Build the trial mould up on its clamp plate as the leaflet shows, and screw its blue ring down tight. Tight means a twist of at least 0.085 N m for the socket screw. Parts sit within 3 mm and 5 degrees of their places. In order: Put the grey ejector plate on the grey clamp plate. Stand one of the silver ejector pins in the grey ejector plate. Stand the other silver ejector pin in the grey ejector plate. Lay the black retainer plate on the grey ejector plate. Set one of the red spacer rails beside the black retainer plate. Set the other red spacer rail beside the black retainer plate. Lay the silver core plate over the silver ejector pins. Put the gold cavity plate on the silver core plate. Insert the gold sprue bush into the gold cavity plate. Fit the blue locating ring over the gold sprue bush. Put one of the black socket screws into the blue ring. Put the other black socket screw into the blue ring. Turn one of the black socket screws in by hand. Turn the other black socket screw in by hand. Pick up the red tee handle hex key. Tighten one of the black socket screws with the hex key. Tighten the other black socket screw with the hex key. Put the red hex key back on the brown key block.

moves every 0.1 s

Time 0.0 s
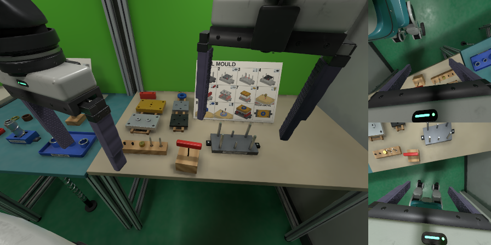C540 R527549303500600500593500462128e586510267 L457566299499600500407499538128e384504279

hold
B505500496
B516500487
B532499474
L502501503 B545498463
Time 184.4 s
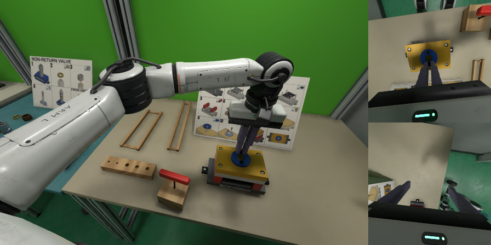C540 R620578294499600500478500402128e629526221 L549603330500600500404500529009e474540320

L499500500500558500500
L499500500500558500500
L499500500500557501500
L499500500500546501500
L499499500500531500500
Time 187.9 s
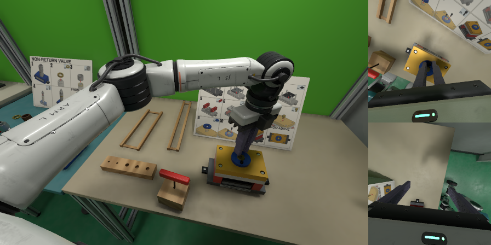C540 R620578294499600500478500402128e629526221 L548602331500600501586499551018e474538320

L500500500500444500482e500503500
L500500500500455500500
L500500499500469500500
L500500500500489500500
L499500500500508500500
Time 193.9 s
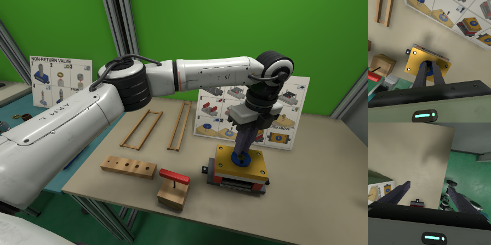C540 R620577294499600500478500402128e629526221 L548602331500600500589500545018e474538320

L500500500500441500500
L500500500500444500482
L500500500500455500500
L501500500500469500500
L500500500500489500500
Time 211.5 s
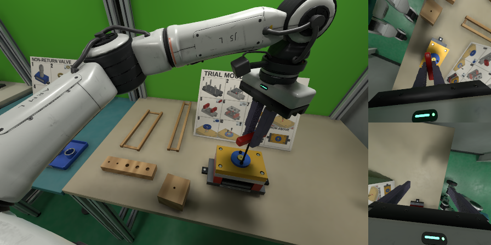C540 R620578294499600500478500402128e630526221 L546579319499600500457500590017e472528319

L501500500500460501500
L501500500500448500500
L500500499500443500500
L500499500500443500500
L500499500500443500500
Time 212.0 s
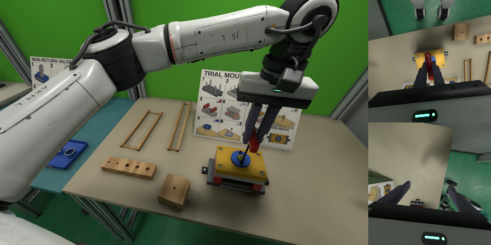C540 R620578294500600500478500402128e630526221 L547579320499600499401499514017e473526319

L500500500500442500500
L500500500500442500500e498492498
L501500499500442500500
L501499500500442499500
L500500500500442500500
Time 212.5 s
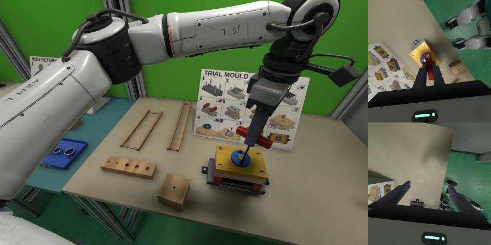C540 R620578294499600500478500402128e629526221 L547579320500600499442499418017e472522318

L499500501500442500500
L500500500500443500500
L500500500500443500500
L500500500500442500500
L500500500500442500500
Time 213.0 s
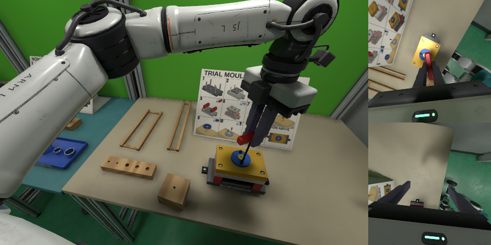C540 R620578294499600500478500402128e629526221 L546579321501600499546499411017e471519317

L500500500500442500500
L500500500500442500500
L500499501500442500500e500489496
L499500500500442500500
L500501500500442500500
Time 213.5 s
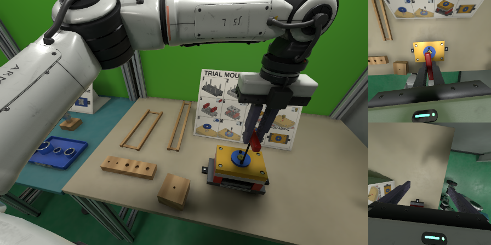C540 R620578294499600500478500402128e629526221 L545579320501600501600499500017e471515316

L500501500500442501500
L501500500500442501500
L500500500500443500500
L499500500500445500500
L499500500500454500500
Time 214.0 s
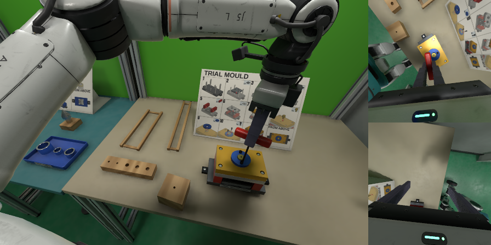C540 R620578294500600500478500402128e630526221 L545579320499600501549499587017e471510313

L500500501500467500500
L500500500500482500500
L500500500
hold
hold
L500501500
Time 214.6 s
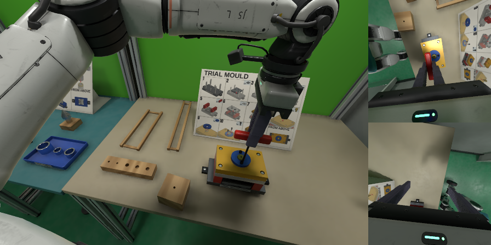C540 R620578294499600500478500402128e630526221 L546579320499600501528499596017e472509312

L499502501
L499503501
L499504500
hold
L499502499
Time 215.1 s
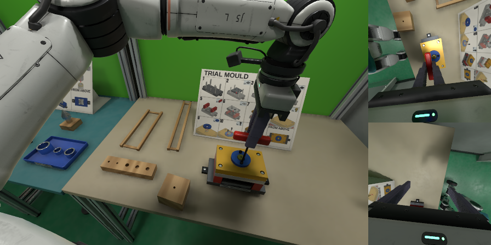C540 R620578294499600500478500402128e630526221 L545580320500600501529499596017e471509313

hold
hold
L500503500499510500500
L500504499499522500500
L500504499500532500500
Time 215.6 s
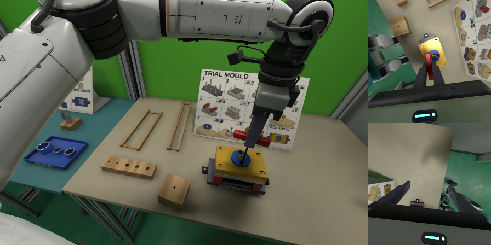C540 R620578294500600500478500402128e630526221 L545580320500600501548499588017e471510314

L500504499500539501500
L500504500499547501500
L500505500499553501500
L499505500499556500500
L500505500499557500500
